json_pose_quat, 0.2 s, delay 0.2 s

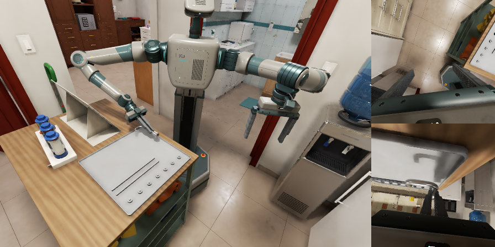R 363 -193 62, 47 76 -45, -85 53 0, 9. L 587 345 298, 0 0 -100, 0 -100 0, 128. Base. Camera 1141 53 727, -80 -4 -60, -11 99 8
{"right": {"position": [0.363, -0.193, 0.062], "rotation": [0.460, -0.414, 0.743, 0.257], "gripper": 0.009}, "left": {"position": [0.587, 0.345, 0.298], "rotation": [0.000, -1.000, 0.000, 0.001], "gripper": 0.128}, "base": [0.000, 0.000, 0.000]}

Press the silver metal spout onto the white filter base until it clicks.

{"right": {"position": [0.363, -0.193, 0.071], "rotation": [0.461, -0.414, 0.742, 0.257], "gripper": 0.000}, "left": {"position": [0.587, 0.346, 0.298]}}
